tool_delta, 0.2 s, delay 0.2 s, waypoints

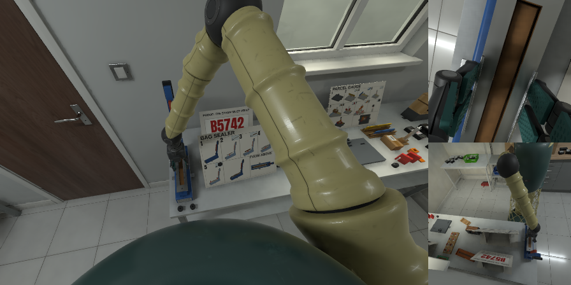R -179 741 486, 0 100 0, 98 0 18, 54. Base. Head -8 49. Camera 849, 0 76 66, 100 0 0

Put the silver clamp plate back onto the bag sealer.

R500500504500500500492 B500500499 E499499
